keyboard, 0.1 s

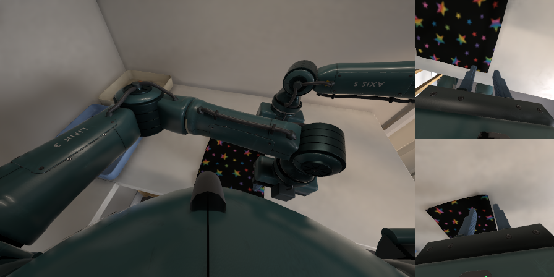R 185 395 305, -9 99 -7, 97 7 -25, 38. L 149 395 150, -5 99 10, 97 7 -23, 38. Base. Head 0 52. Camera 1251, 0 78 62, 100 0 0

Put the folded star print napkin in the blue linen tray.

R> d1 f9 L> d1 f10
